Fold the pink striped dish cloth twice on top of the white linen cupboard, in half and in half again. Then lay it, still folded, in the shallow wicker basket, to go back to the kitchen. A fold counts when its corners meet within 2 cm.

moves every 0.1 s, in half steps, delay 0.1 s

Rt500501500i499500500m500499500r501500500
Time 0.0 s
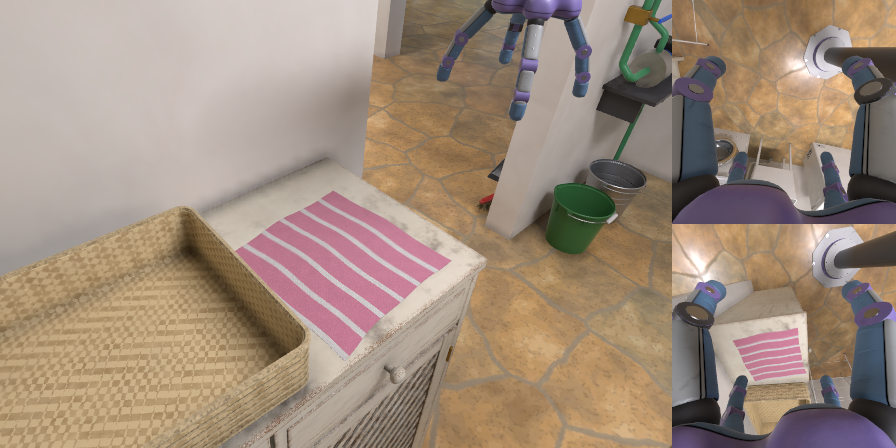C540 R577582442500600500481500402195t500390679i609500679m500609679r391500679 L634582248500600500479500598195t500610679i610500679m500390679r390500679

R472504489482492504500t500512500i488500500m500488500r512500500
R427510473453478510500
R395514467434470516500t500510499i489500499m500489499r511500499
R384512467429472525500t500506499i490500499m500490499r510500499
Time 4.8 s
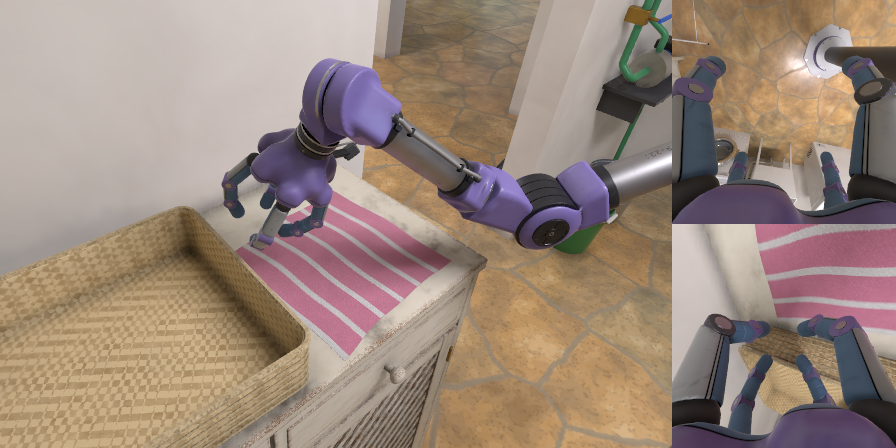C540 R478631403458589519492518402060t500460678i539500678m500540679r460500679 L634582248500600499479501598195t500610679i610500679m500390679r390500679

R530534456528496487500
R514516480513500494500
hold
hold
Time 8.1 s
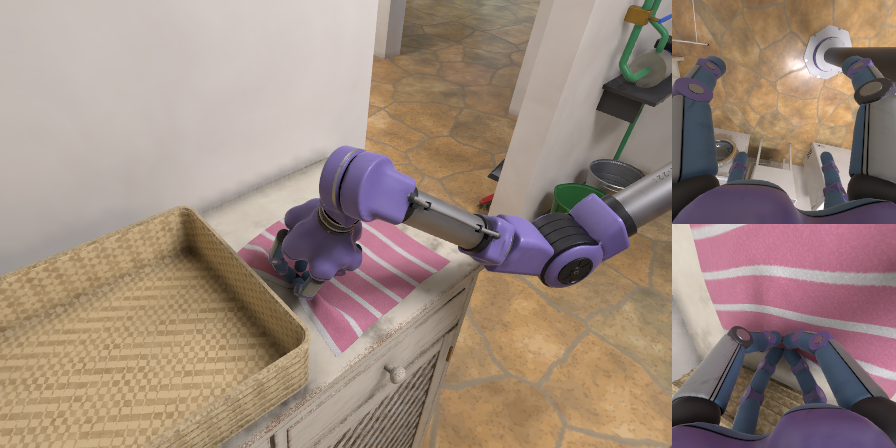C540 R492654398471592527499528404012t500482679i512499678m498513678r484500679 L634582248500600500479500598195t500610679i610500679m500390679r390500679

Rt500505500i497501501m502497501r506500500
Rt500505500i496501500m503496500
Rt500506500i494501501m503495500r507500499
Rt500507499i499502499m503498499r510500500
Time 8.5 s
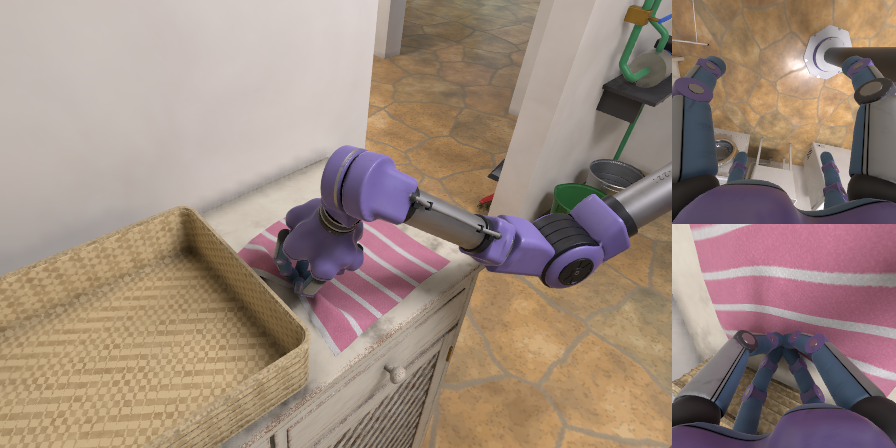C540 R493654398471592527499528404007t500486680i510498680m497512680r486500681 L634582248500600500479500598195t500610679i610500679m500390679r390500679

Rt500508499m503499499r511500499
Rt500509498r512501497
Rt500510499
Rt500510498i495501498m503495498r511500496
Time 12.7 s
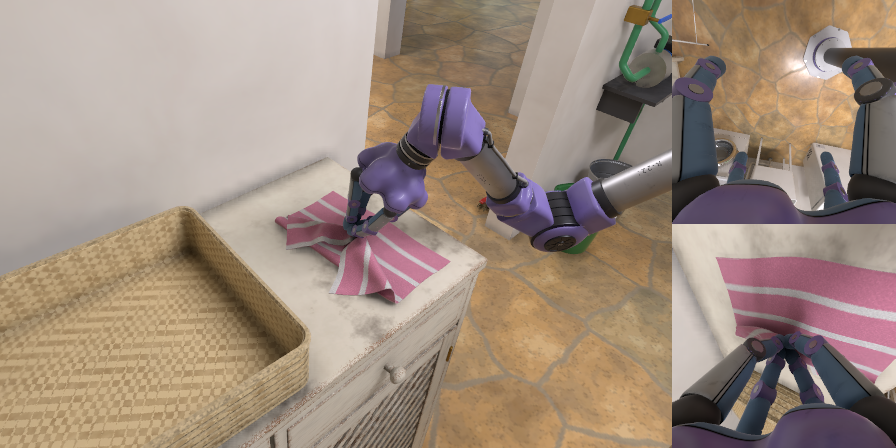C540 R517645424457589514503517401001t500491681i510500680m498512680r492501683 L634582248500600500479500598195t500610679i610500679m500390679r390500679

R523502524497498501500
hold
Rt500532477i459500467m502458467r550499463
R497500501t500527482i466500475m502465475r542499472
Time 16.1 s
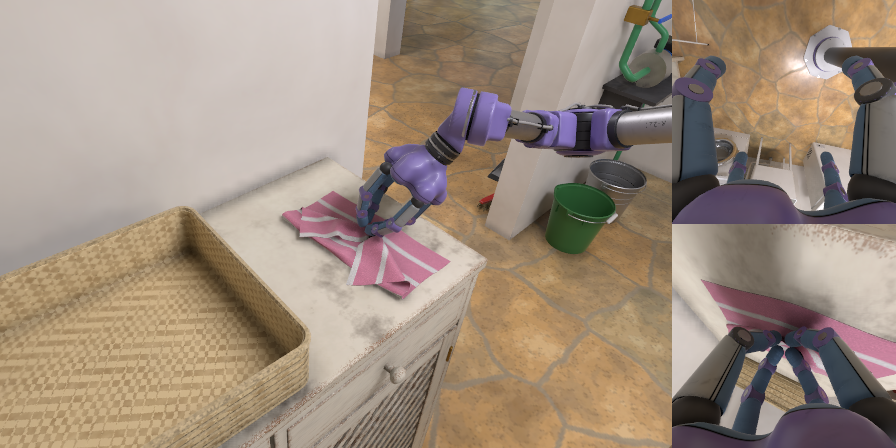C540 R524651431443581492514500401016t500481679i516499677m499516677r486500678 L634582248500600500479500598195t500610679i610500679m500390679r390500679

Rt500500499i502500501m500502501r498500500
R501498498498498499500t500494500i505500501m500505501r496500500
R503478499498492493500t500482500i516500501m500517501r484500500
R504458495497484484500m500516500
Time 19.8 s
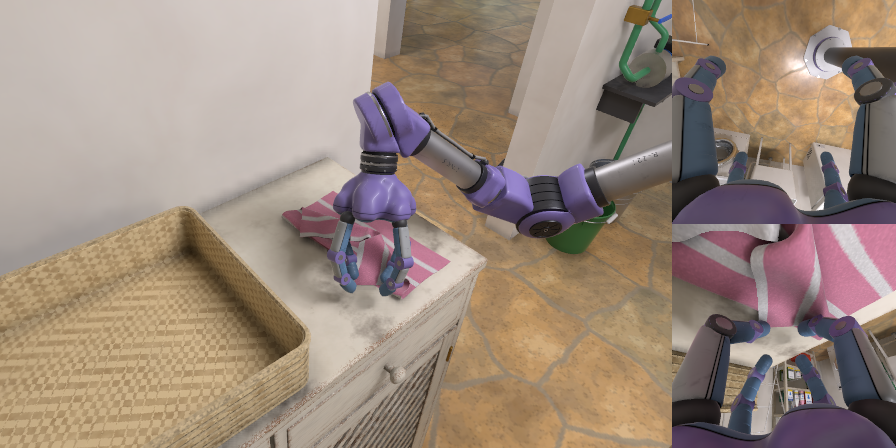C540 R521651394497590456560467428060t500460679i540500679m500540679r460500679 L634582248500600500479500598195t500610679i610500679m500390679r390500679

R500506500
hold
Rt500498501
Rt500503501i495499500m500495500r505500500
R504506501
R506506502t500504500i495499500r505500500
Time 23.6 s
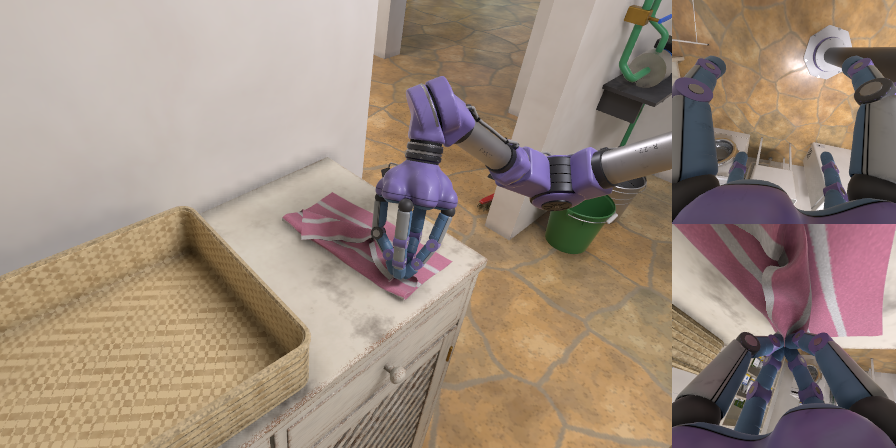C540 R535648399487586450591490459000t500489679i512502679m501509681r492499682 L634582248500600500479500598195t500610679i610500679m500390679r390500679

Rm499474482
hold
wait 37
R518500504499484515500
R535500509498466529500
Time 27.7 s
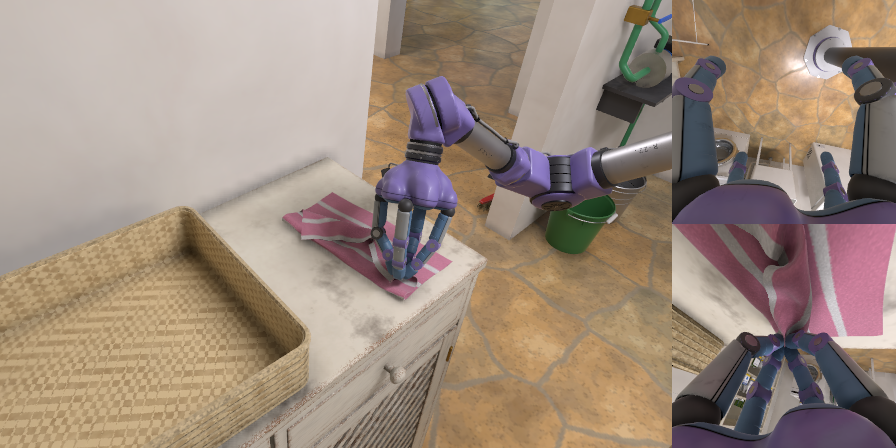C540 R535648399487586450590490459001t500488679i513502679m501509681r492499682 L634582248500600500479500598195t500610679i610500679m500390679r390500679

R542502514497460535500t500518488i474498483m499471480r530501480
R540504513496460533500t500521486i470498480m499467476r535501476
R536506512495460530500t500524483i466498475m499463471r539501471
R534508513495464530500t500529480i461498469m499457465r545501464
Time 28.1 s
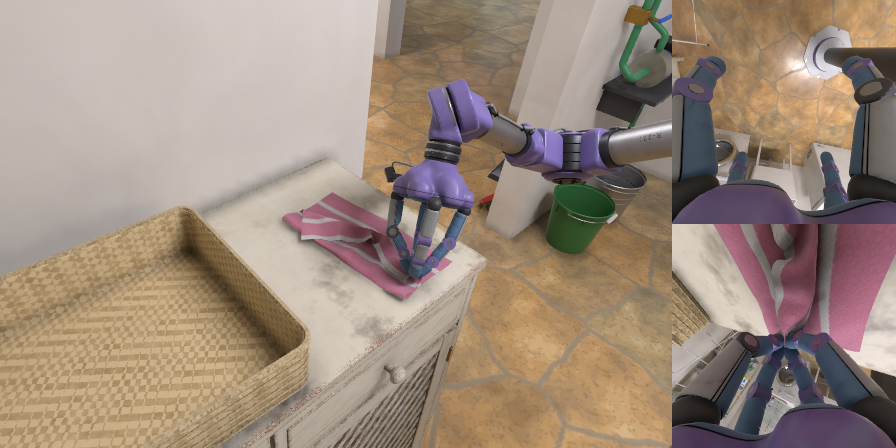C540 R543649401482582445598510483001t500488679i513502679m501509681r492499682 L634582248500600500479500598195t500610679i610500679m500390679r390500679

R529512513494468528500t500531477i457498465m499454460r548501459
R527512514495472524500t500532476i456498463m499453457r550501456
R517508511496480516500
R507504505499490508500
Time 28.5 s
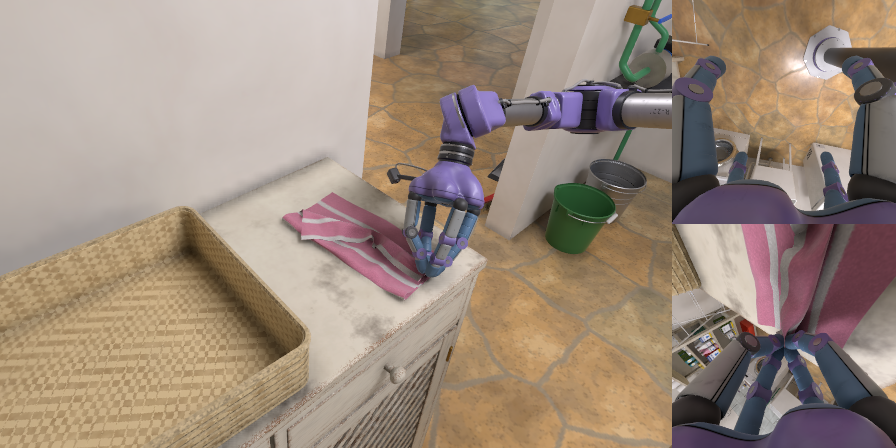C540 R549651403481576438595529506000t500489679i512502678m501508680r492499682 L634582248500600500479500598195t500610679i610500679m500390679r390500679

Rt500530478i460498467m499456462r547501461
Rt500524483i466498475m499463471r540501470
R500500500t500519488i474498482m499470479r532501478
Rt500516490i478498486m499474483r527501482
hold
Rt500516490i478498486m499475483r527501483
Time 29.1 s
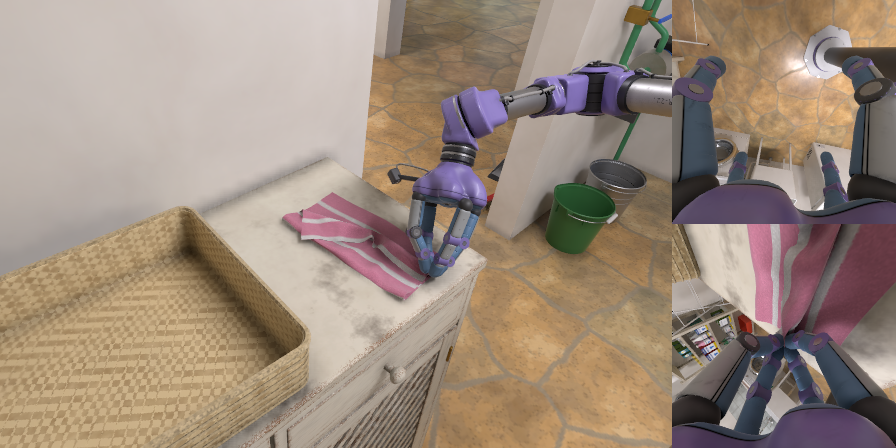C540 R550651404480575437594533510001t500488679i512502679m501509681r492499682 L634582248500600500479500598195t500610679i610500679m500390679r390500679

Rt500509494i486498491m499485489r516501489
Rt500498498i500498497m499502495r498501495
Rt500491499i509498500m499512498r487501497
Rt500490500i510498501m500512500r487501498
Rt500491501i509499501
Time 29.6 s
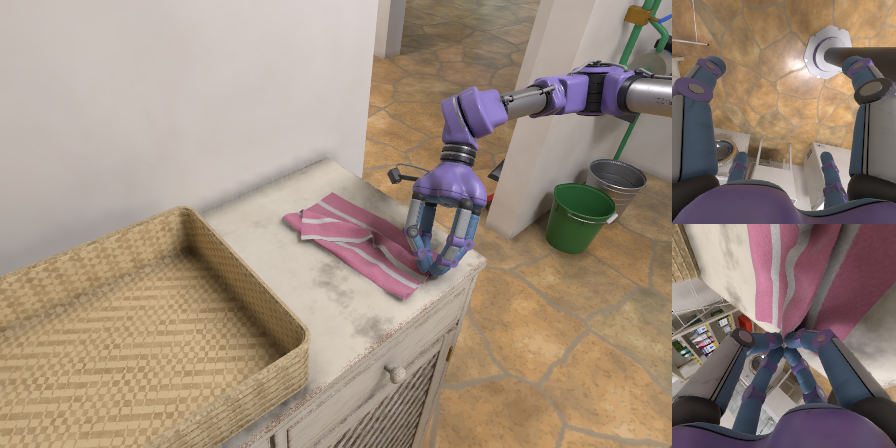C540 R550651404481575437594533510013t500483678i517500678m500515677r486500678 L634582248500600500479500598195t500610679i610500679m500390679r390500679

Rt500497501i504500501m500505501
hold
R500494500500506496500t500494500i507500500m500508500r492500500
R501474503501526481500t500483500i517500500m500518500r482500500
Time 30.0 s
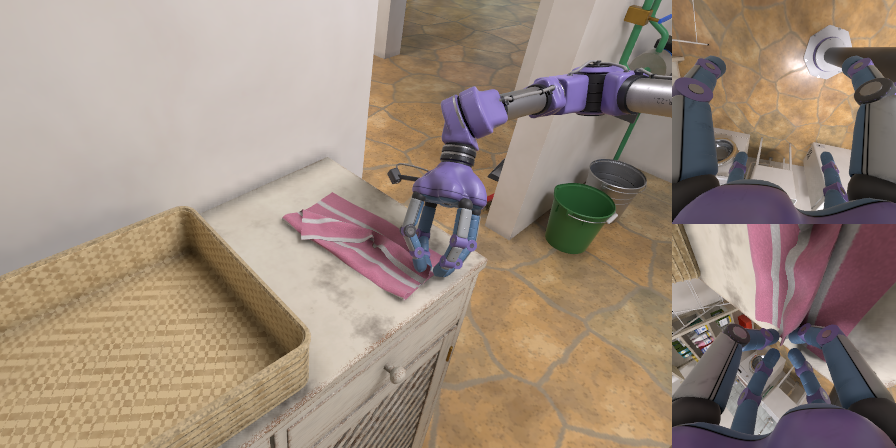C540 R550651404481575437594533510025t500477679i523500679m500522679r478500679 L634582248500600500479500598195t500610679i610500679m500390679r390500679

R502454505501546468500
R497452507502552467500
R488460508502552471500
R480468507502552473500
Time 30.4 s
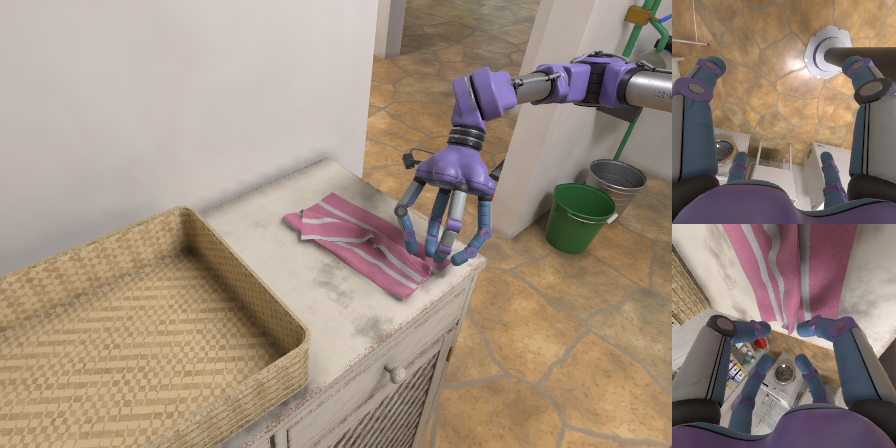C540 R550643405478580445597513479059t500460679i539500679m500539679r461500679 L634582248500600500479500598195t500610679i610500679m500390679r390500679

R470472510502554473500
R460476515502556473500
R452480518502558473500
R444482519503562475500
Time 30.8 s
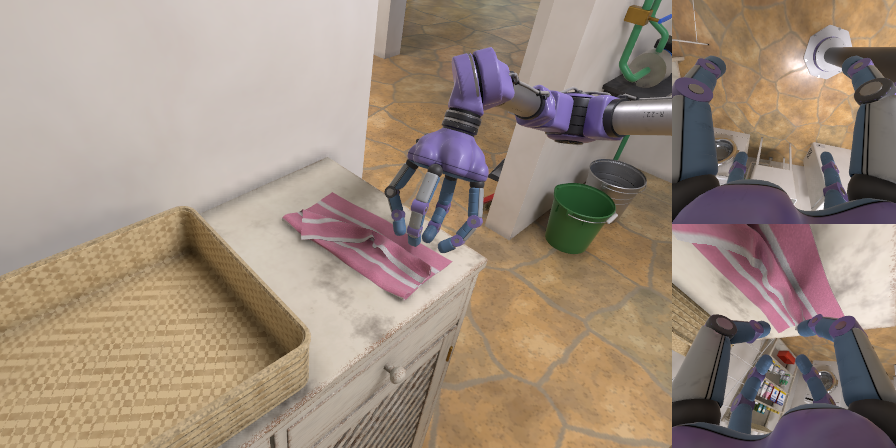C540 R543637409474585455581495442060t500460679i540500679m500540679r460500679 L634582248500600500479500598195t500610679i610500679m500390679r390500679

R435484520502568477500
R425486523501574479500
R417488527500582478500
R411490526498588482500
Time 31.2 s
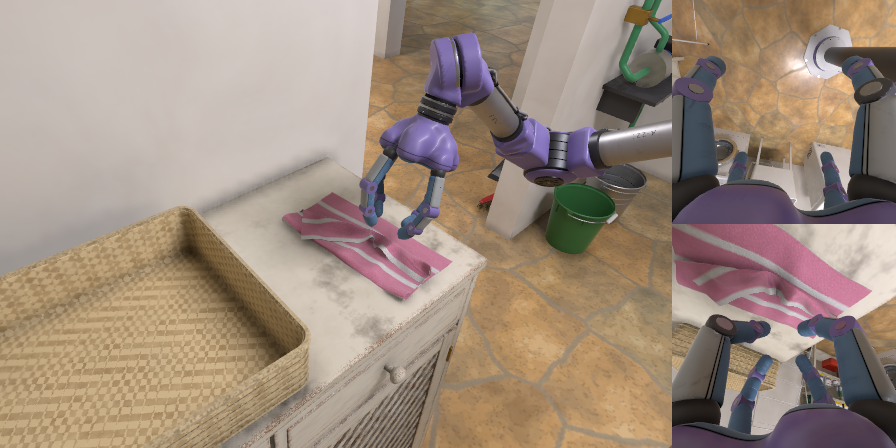C540 R528634414469590469541483410060t500460679i540500679m500540679r460500679 L634582248500600500479500598195t500610679i610500679m500390679r390500679

R406496529499592487500
R405502531497592490500
R403508532495588496500
R403512532494584500500
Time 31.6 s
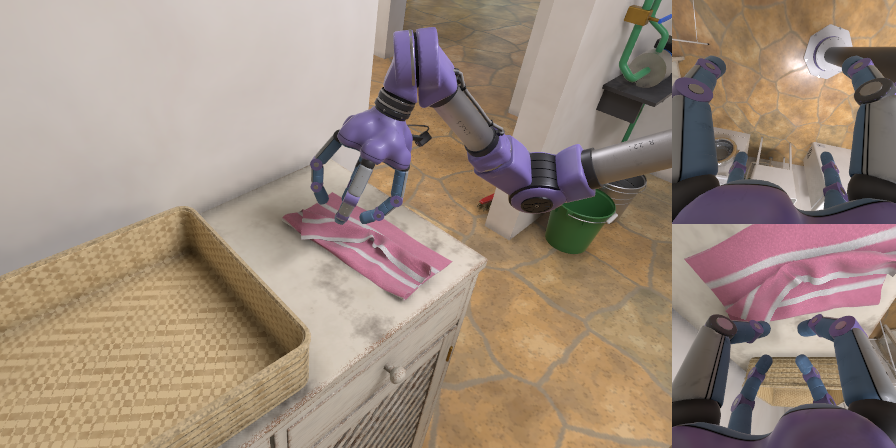C540 R508633422465593488475478406060t500460679i540500679m500540679r460500679 L634582248500600500479501598195t500610679i610500679m500390679r390500679

R402514534492578504500
R417512528494560504500
R454508515496532505500
R486502503500510504500
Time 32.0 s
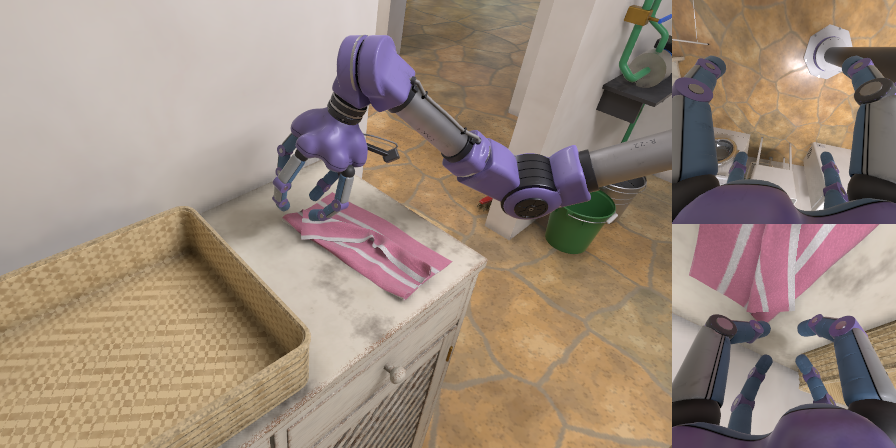C540 R490635429463593500433473430060t500460679i540500679m500540679r460500679 L634582248500600500479500598195t500610679i610500679m500390679r390500679

R501502498
R501502498
hold
R500502500
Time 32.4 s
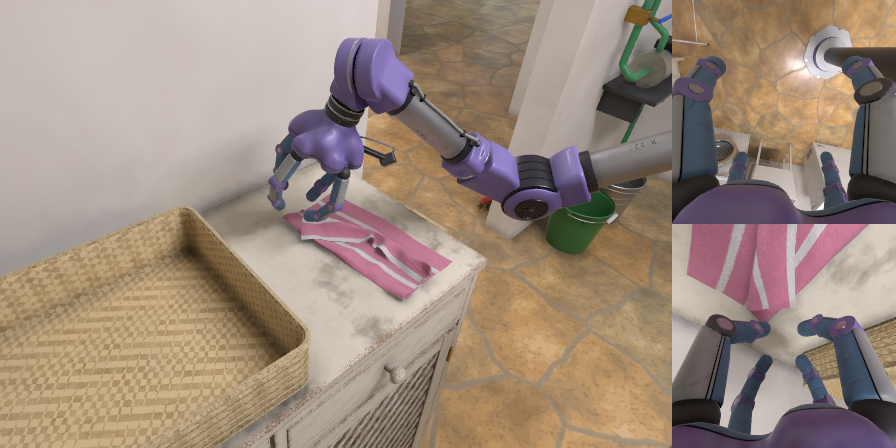C540 R489635429461592501433473431060t500460679i540500679m500540679r460500679 L634582248500600500479500598195t500610679i610500679m500390679r390500679

R495518502506498500500
R489536507515496499500
R487544506522494500500
R490544503525494501500
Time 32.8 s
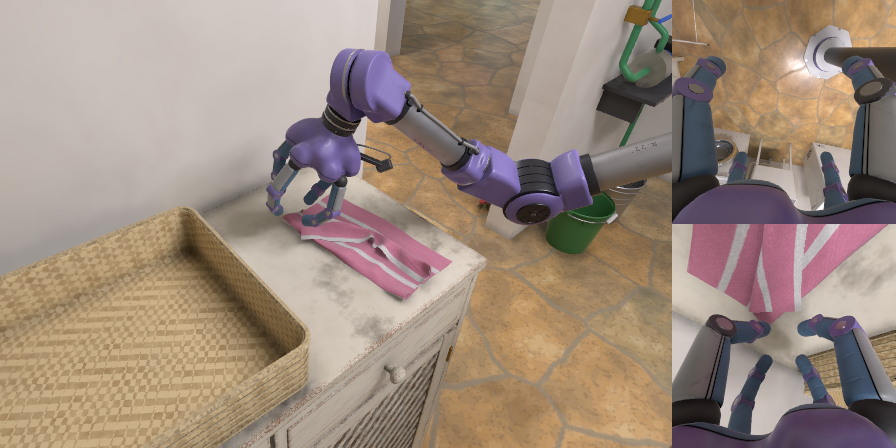C540 R488639430461592506434476429060t500460679i540500679m500540679r460500679 L634582248500600500479500598195t500610679i610500679m500390679r390500679

R494538500530494500500
R497532497530496500500
R500526496525498501500
R501524496521500501500
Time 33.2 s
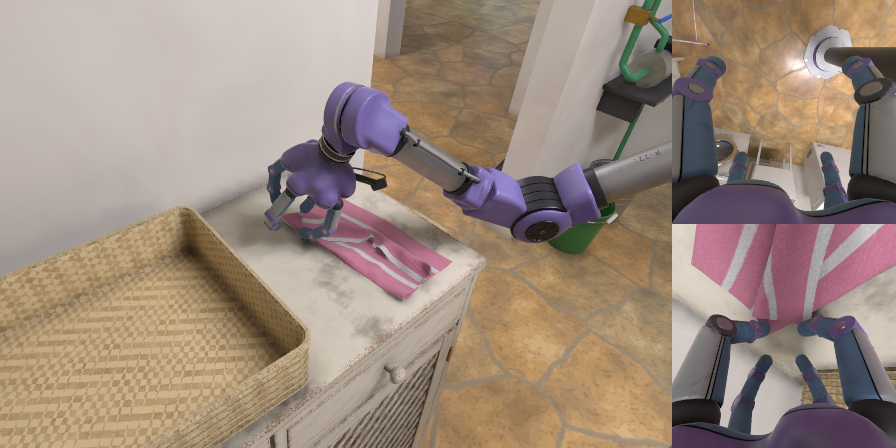C540 R487647431461589521437491423060t500460679i540500679m500540679r460500679 L634582248500600500479500598195t500610679i610500679m500390679r390500679

R501516498512502502500
hold
R500502500
hold
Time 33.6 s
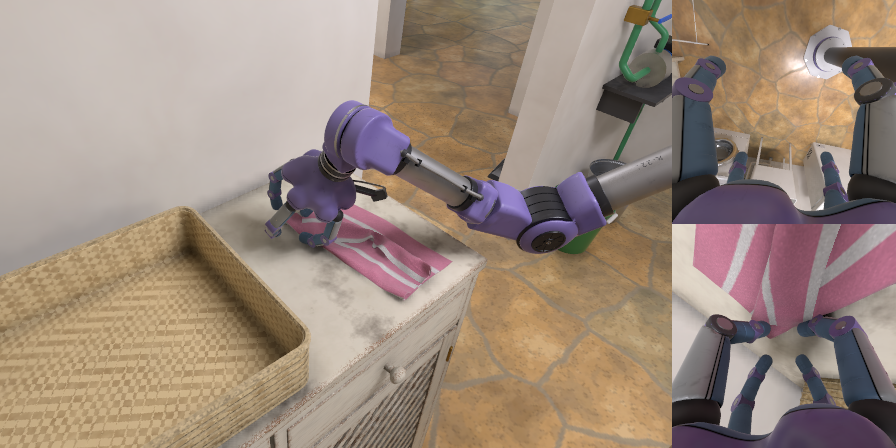C540 R487650430460587530436497423060t500460679i539500679m500540679r460500679 L634582248500600500479500598195t500610679i610500679m500390679r390500679

hold
hold
R500502496503496499500
R497502490504492500500i502500501
R498502482504486501500
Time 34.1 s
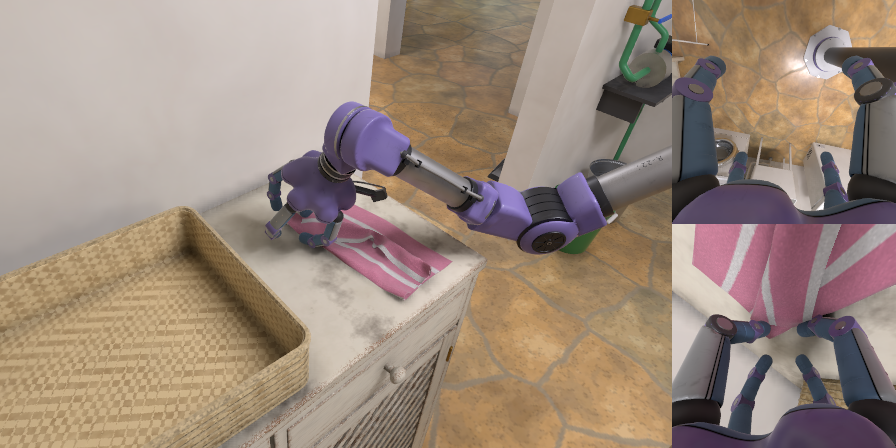C540 R487650430460587530438498422060t500460679i539500678m500540679r460500679 L634582248500600500479500598195t500610679i610500679m500390679r390500679

R498502478502480501500
R497502473500476500500i503501501
R497502473500476500500
R498500476500480500500i504501501
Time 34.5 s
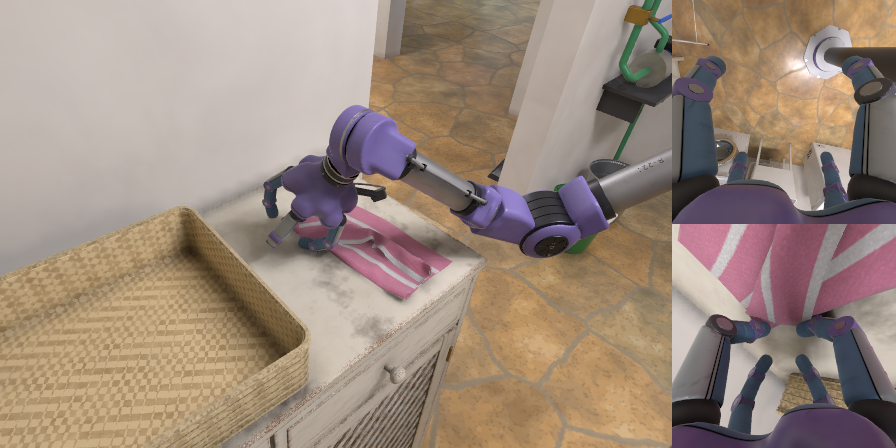C540 R486650425456586525450500413060t500460679i538499678m500540679r460500679 L634582248500600500479500598195t500610679i610500679m500390679r390500679

R500500483500484500500
R502502490i504501501
Ri504501501
hold
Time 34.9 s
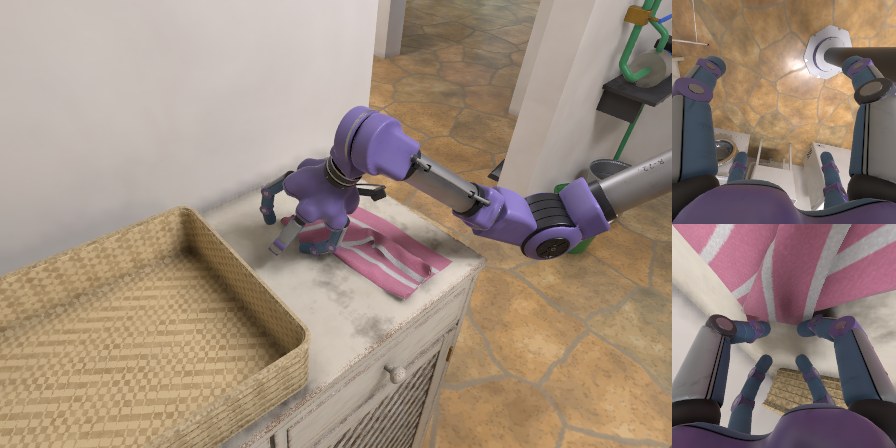C540 R486650422454586521458500409060t500460679i539500678m500540679r460500679 L634582248500600500479500598195t500610679i610500679m500390679r390500679

Ri505501502
R497500501497500501500
R499496504494500500500
R500492506488500498500
R502494511481504495500
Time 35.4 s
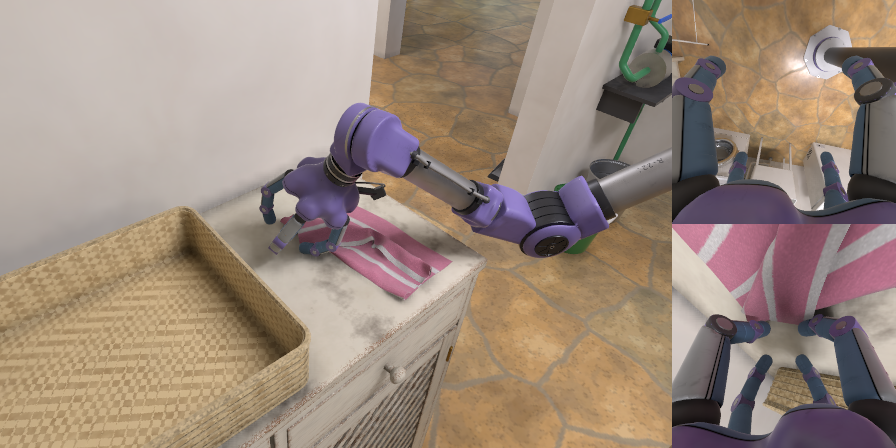C540 R486650422454587518458497409060t500460679i541500679m500540679r460500679 L634582248500600500479500598195t500610679i610500679m500390679r390500679

R506498517473506492500i501500500
R504504517471504491500i498499499
R501510513472502494500i497499499
R501514509477502493500
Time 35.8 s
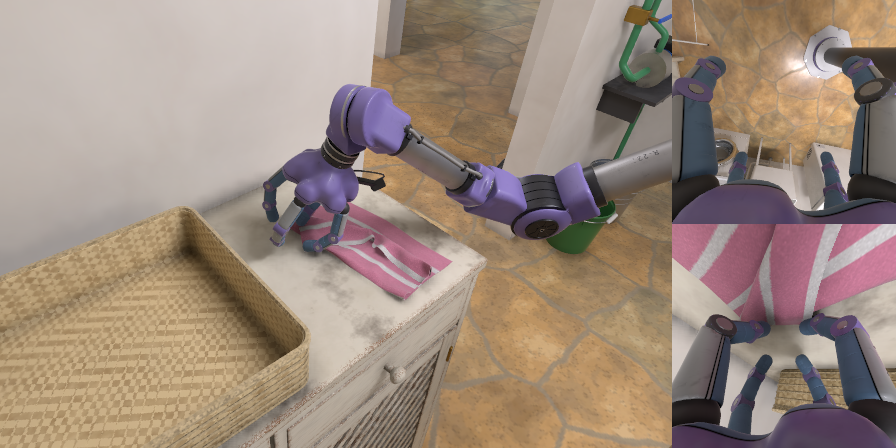C540 R487650424458591506455485412060t500460679i543501680m500540679r460500679 L634582248500600500479500598195t500610679i610500679m500390679r390500679

R500514506482500496500
R499510504490500498500
R499508502496500499500
R500506500
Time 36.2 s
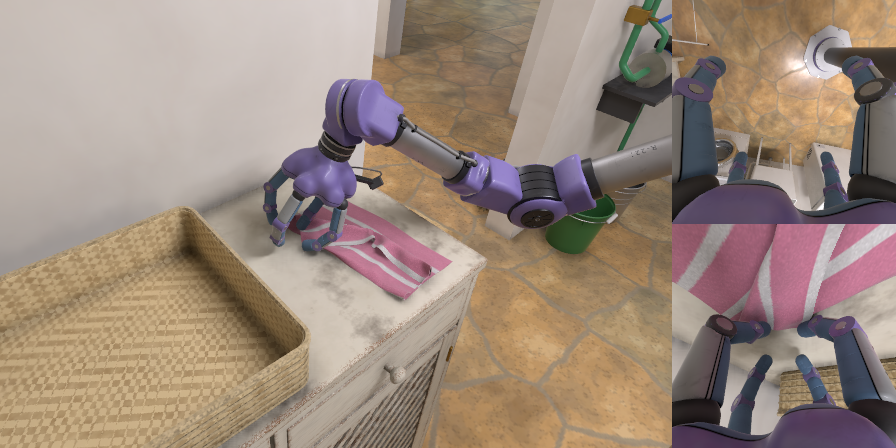C540 R487652425461592494454475415059t500461679i539501678m500540679r460500679 L634582248500600500479500598195t500610679i610500679m500390679r390500679

hold
R500506500t500504501i496499501m500495500r505500500
R501506503t500504500
R504506506t500505500i496499500m500495500r505500500
R504506508t500505500i495499500m500495500r505500500
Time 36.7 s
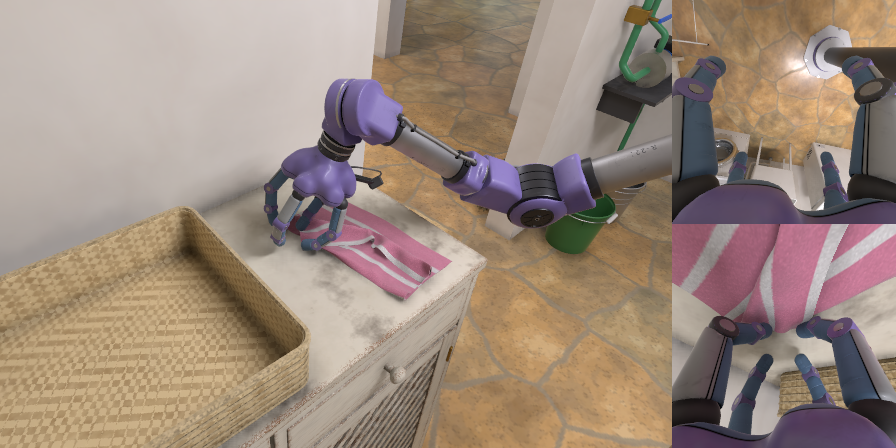C540 R487652425462592494454475415053t500465679i536501679m500537679r463500679 L634582248500600500479500598195t500610679i610500679m500390679r390500679

R504506508i495499500m500495500r505500500
R504506508t500504501m500495500r505500500
R504506508t500504501i496500501m500494500r505500500
R504506508t500504501i496500501m500495500r505500500
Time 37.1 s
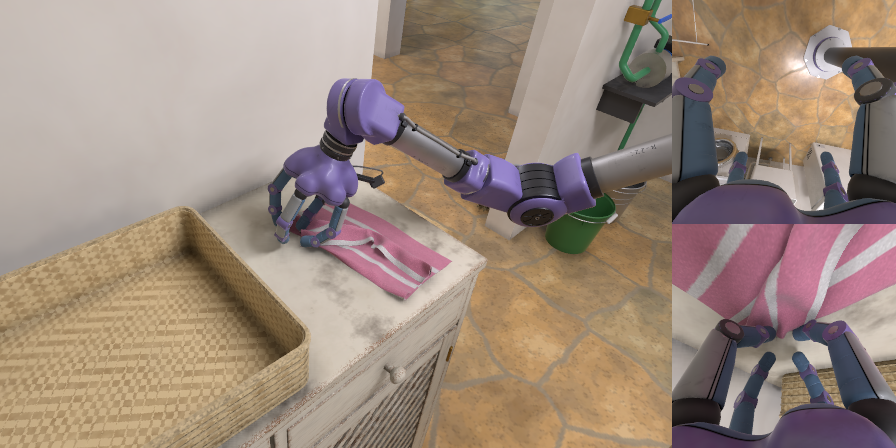C540 R488652427461592494454475415040t500471678i529500678m500531679r468500679 L634582248500600500479500598195t500610679i610500679m500390679r390500679

R504506508t500504501i496499501m500494500r505500500
R504506508t500504500i495499500m500494500r506500500
R504506508t500504500i495499500m500494500r506500500
R504506508t500504501i495499500m500494500r506500500
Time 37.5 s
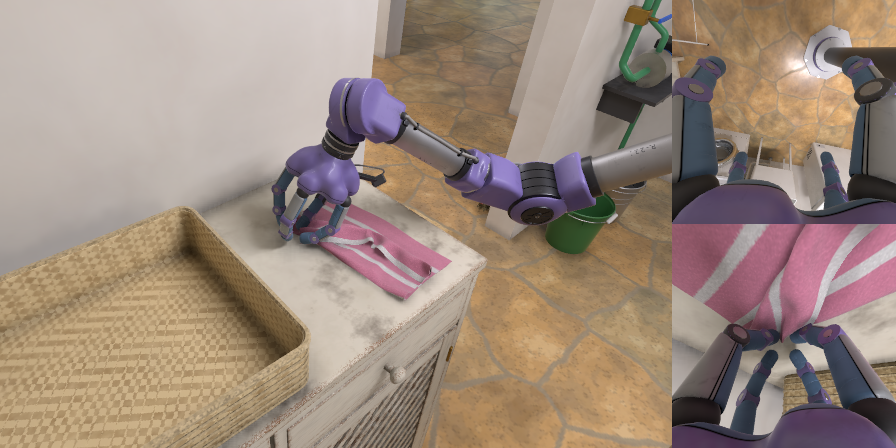C540 R489653428461592494454475415027t500478679i524501679m500525679r474500679 L634582248500600500479500598195t500610679i610500679m500390679r390500679

R504506506t500503500i495499500m500494499r506500499
R504506506t500504500i495499500m500494499r506500499
R502506507t500504501i495499501m500494500r506500500
R504506508i496499500m500495500
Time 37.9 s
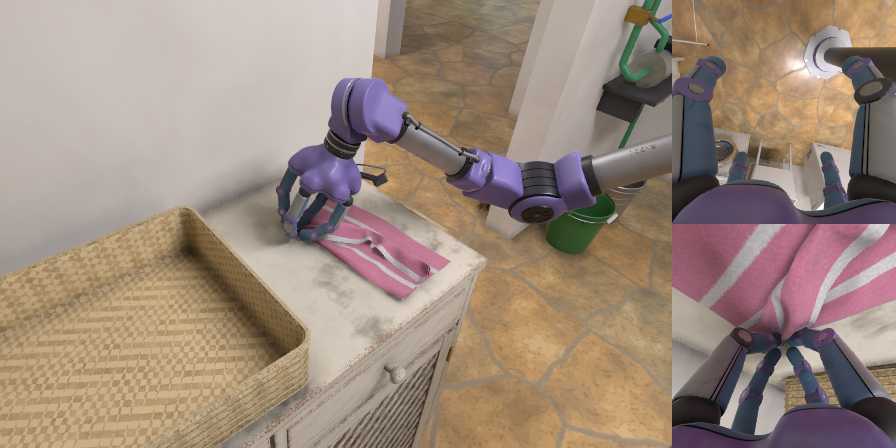C540 R490653429461592494454475415013t500485678i517501678m500518679r481500679 L634582248500600500479500598195t500610679i610500679m500390679r390500679

R504506508t500503501i495499500m500495500r505500500
R502506505500500500500t500504500i494498499m500494499r506500499
Rt500504500i496497499m500494499r506500499
Rt500505500i499497499m500493499r506500499
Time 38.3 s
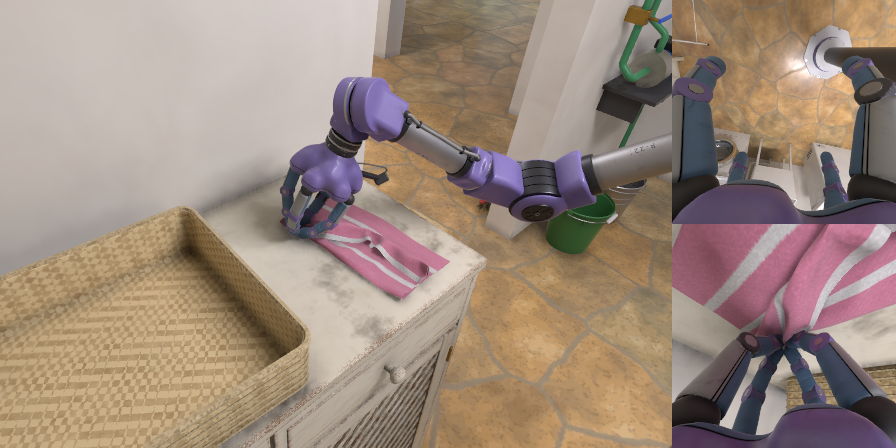C540 R490653431461592493454474415004t500489679i514503680m500513680r486500679 L634582248500600500479500598195t500610679i610500679m500390679r390500679

Rt500506499m500492500r507500499
Rt500501499m500491500r509500500
Rm500490499r510499500
Rt500504498i496496498m500490497r512499497
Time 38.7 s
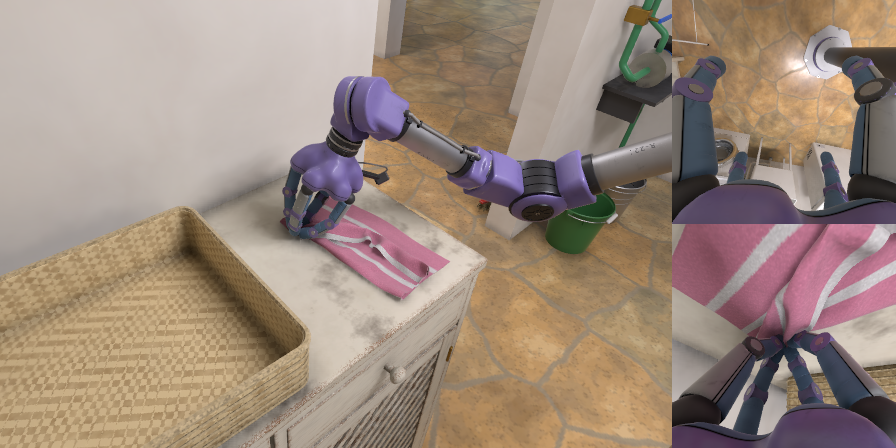C540 R490653431461592493454474415000t500491680i515504680m500511683r487501682 L634582248500600500479500598195t500610679i610500679m500390679r390500679

R500500504494508500500t500514493i482497490m500478486r522500485
R500490511485520501500t500525485i468497478m499463472r537500470
R500484517478530502500t500535474i455497462m499451454r549500453
R503480520475534503500t500534474i455496462m499450454
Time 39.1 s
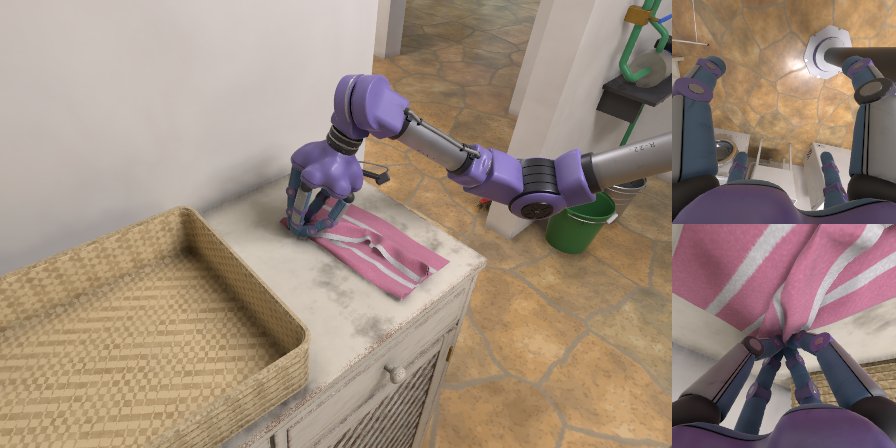C540 R490652432461592491448470420000t500492680i514504679m501508682r489500682 L634582248500600500479500598195t500610679i610500679m500390679r390500679

R507482528473538505500m499450455
R508486535471538504500r548499456
R507492528480528503500
R502498511490512503500
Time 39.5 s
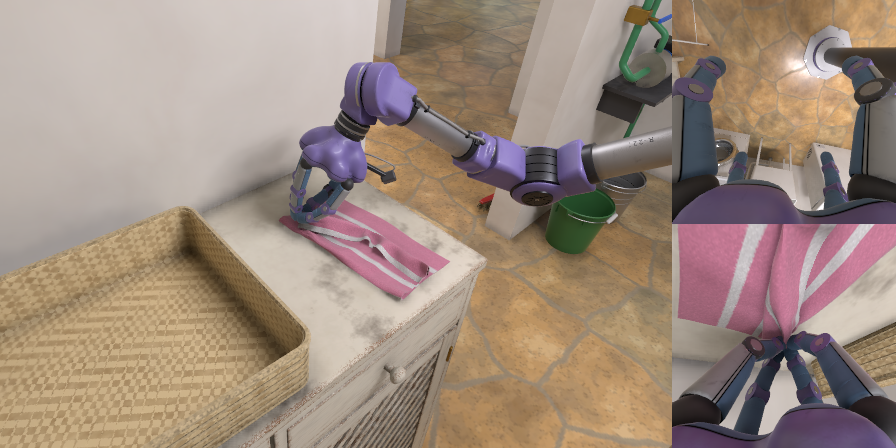C540 R491649437455588485431455444000t500494679i513505678m501508682r490501681 L634582248500600500479500598195t500610679i610500679m500390679r390500679

R500500500497502501500
hold
hold
hold
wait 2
